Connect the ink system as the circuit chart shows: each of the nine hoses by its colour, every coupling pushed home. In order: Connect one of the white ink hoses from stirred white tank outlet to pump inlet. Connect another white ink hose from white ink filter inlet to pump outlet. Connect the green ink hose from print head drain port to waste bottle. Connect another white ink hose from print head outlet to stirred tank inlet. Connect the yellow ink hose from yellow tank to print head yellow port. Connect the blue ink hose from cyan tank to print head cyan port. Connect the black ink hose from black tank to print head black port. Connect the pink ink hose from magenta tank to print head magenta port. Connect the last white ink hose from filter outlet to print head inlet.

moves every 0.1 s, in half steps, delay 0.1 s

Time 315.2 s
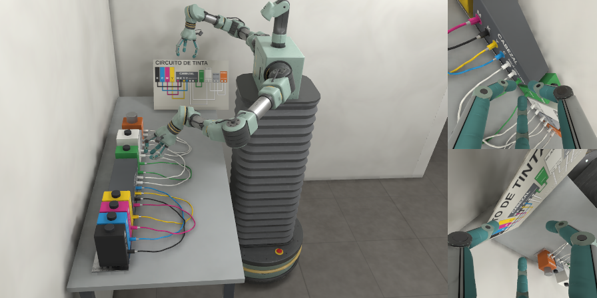C535 R455715812484599494518497402089t500448647i545526647m455526647e531681826 L432752600436577494424436493024t500520647i517490646m483490647e521695556

R527508618492522493500
R523508594494516494500
R516504557496510496500
R508500525
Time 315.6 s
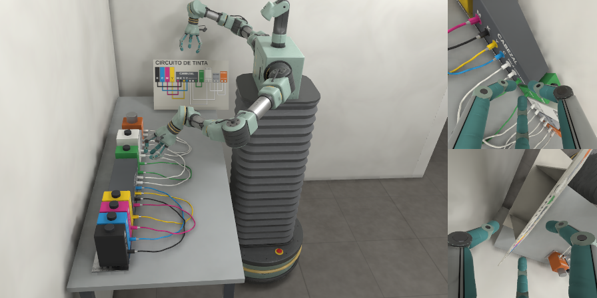C535 R460717832488599490506490401089t500448647i545526647m455526647e533680826 L432752600436577494424436493024t500520647i517490646m483490647e521695556

hold
hold
hold
hold
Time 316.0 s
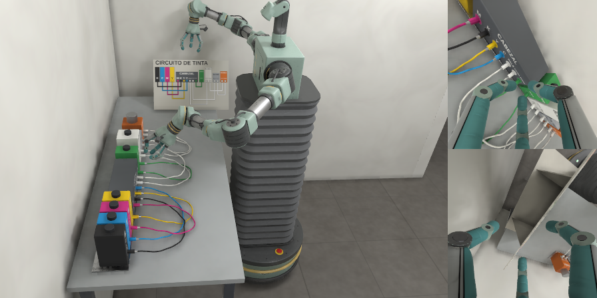C535 R460717833488599490505490401089t500448647i545526647m455526647e533680826 L432752600436577494424436493024t500520647i517490646m483490647e521695556

hold
hold
R500498496
hold
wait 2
